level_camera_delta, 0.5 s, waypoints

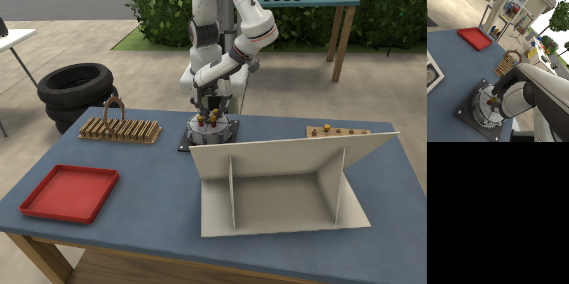R -37 515 774, -3 100 2, -100 -3 9, 20, tips 21 46 177, 34 87 178, 9 87 177, -14 57 94, -30 56 85. Base. Camera 636, -4 64 77, 100 7 0

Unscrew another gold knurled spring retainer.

R499503499501625499499t500500500i500500500m500500500l500500500 B500500500
